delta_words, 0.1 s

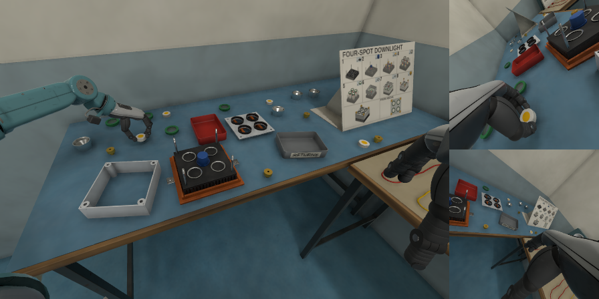R 208 188 116, 0 100 0, 46 0 89, 96, tips 15 -12 123, 21 106 124, 4 106 125. L -304 405 533, 0 100 0, -77 0 -64, 27, tips 15 -27 124, 22 -67 125, 4 -69 125. Base. Camera 439, 0 66 75, 100 0 0

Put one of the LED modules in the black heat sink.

R right 0 L right 21 up 45 near 14 cw 2 close 14t501491498i499506498m500503499
